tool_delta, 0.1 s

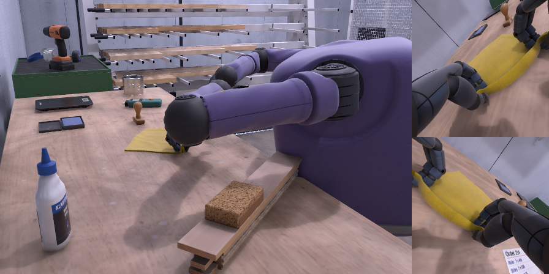R -47 374 1168, -8 99 -9, -100 -7 4, 5, tips 17 29 105, 26 50 105, 7 50 105. L -67 374 1012, -5 99 11, 97 8 -24, 6, tips 17 -30 105, 26 -51 105, 7 -51 105. Camera 389, 0 32 95, 100 0 0

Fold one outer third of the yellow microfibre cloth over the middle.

R500500503501500500499t500504499i500499500m500501501 L500499502500500500499t500496499i500501500m500499501
